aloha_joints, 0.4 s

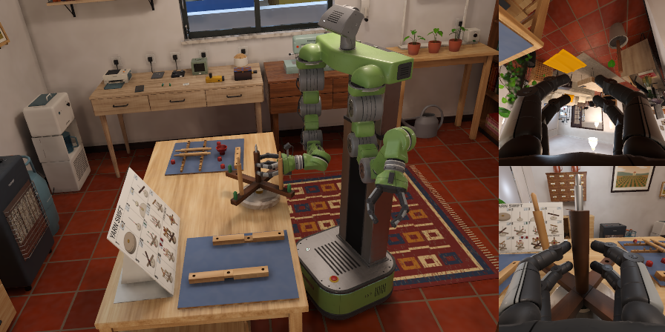R joints -64 -18 50 77 59 104 -50, 478 51 158, 93 -38 -1, -38 -93 0, 28, tips 18 -23 146, 18 21 145, -18 21 145, -18 -23 146. L joints 68 -3 75 73 155 126 29, 356 672 242, 54 47 -70, -66 76 0, 37, tips 19 27 146, 18 -26 146, -18 -26 146, -18 26 147. Torso joints 616. Base. Camera 1081 1455 1032, -32 -81 -50, -91 41 -7
[1.194, -0.058, 1.305, 1.281, 2.707, 2.201, 0.513, 0.29, 0.019, 0.027, 0.146, 0.018, -0.026, 0.146, -0.018, -0.026, 0.146, -0.018, 0.026, 0.147, -1.115, -0.316, 0.866, 1.342, 1.027, 1.821, -0.877, 0.22, 0.018, -0.023, 0.146, 0.018, 0.021, 0.145, -0.018, 0.021, 0.145, -0.018, -0.023, 0.146, 0.616, 0.000, 0.000, 0.000]

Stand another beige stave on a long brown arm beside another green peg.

[1.194, -0.059, 1.305, 1.281, 2.707, 2.201, 0.513, 0.29, 0.019, 0.026, 0.146, 0.018, -0.026, 0.146, -0.018, -0.025, 0.146, -0.018, 0.026, 0.147, -1.124, -0.316, 0.867, 1.341, 1.019, 1.832, -0.883, 0.30, 0.018, -0.027, 0.146, 0.018, 0.027, 0.146, -0.018, 0.027, 0.146, -0.018, -0.027, 0.146, 0.616, 0.000, 0.000, 0.000]
